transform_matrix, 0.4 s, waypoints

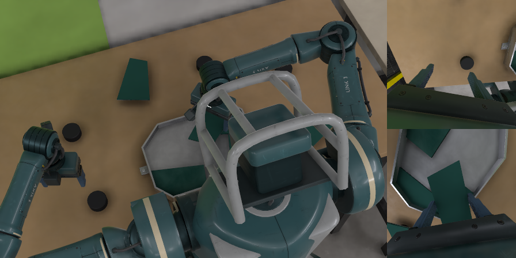R 383 -30 83, 1 0 -100, 75 67 0, 75. L 313 389 131, 0 0 -100, -32 -95 0, 83. Base. Camera -300 235 1329, 47 -14 -87, -32 -95 -2
right matrix: -0.666 0.746 0.006 0.383 0.746 0.666 -0.002 -0.030 -0.006 0.004 -1.000 0.083; gripper: 0.075
left matrix: 0.946 -0.324 0.000 0.313 -0.324 -0.946 -0.001 0.389 0.001 0.001 -1.000 0.131; gripper: 0.083
base: 0.000 0.000 0.000

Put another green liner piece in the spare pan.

right matrix: -0.959 0.284 -0.006 0.312 0.284 0.959 0.004 -0.012 0.007 0.002 -1.000 0.071; gripper: 0.071
left matrix: 0.946 -0.324 0.001 0.313 -0.324 -0.946 -0.001 0.389 0.001 0.001 -1.000 0.131
